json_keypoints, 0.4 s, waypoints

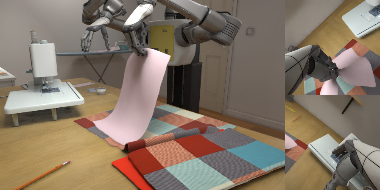R 619 78 270, 0 0 -100, 100 0 0, 104, tips 9 -10 133, 25 112 135, 7 113 135, -11 113 131. L 646 428 276, -32 4 -95, -94 8 32, 0, tips 17 -44 135, 26 -56 136, 7 -54 136, -11 -51 132. Camera 1134 1018 324, -62 -74 -26, -77 64 0
{"right": {"points": [619.3, 78.3, 390.1, 557.1, 78.1, 270.2, 680.8, 78.1, 269.9], "thumb": [8.8, -9.9, 133.1], "index": [24.9, 112.2, 134.9], "middle": [6.5, 112.7, 135.4], "ring": [-11.4, 113.1, 131.4]}, "left": {"points": [684.6, 422.8, 389.7, 636.5, 428.4, 279.4, 655.4, 426.8, 272.9], "thumb": [17.4, -43.9, 134.8], "index": [26.0, -56.2, 136.3], "middle": [6.8, -53.9, 135.9], "ring": [-11.0, -50.7, 131.5]}}

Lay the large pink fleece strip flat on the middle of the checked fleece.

{"right": {"points": [619.0, 78.6, 390.0, 557.0, 78.5, 270.1, 680.7, 78.4, 269.9]}, "left": {"points": [577.9, 432.8, 272.9, 525.6, 437.5, 164.5, 544.2, 436.0, 157.4], "thumb": [23.9, -89.3, 108.1], "index": [18.3, -29.2, 122.0], "middle": [5.1, -39.9, 127.8], "ring": [-11.0, -51.6, 131.5]}}
